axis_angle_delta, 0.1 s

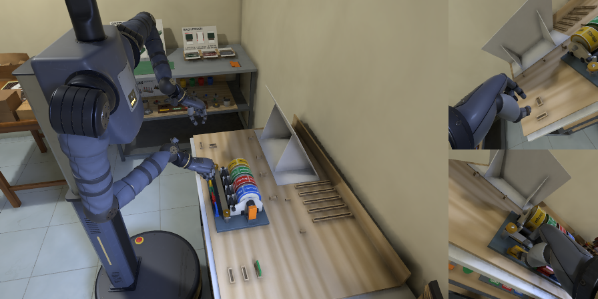R 336 80 59, 22 2 -98, 97 12 22, 0, tips 15 39 124, 16 55 125, 6 45 62, -10 43 56, -22 42 51. L 299 331 175, 9 2 -100, -99 -13 -9, 9, tips 15 -30 124, 15 -64 126, 6 -44 74, -10 -40 66, -22 -39 60. Base. Camera 358 -786 891, 4 78 -62, 100 -5 -1

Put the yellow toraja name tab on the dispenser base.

right position: 0.0 0.0 -0.2; gripper: 0.0; thumb: 0.2 1.2 -0.4; index: 0.2 -1.1 -0.4; middle: 0.0 0.0 0.0; ring: 0.0 0.0 0.0; little: 0.0 0.0 0.0
left gripper: 0.9; thumb: 0.0 0.0 0.0; index: 0.0 0.0 0.0; middle: 0.0 0.0 0.0; ring: 0.0 0.0 0.0; little: 0.0 0.0 0.0
base: 0.0 0.0 0.0
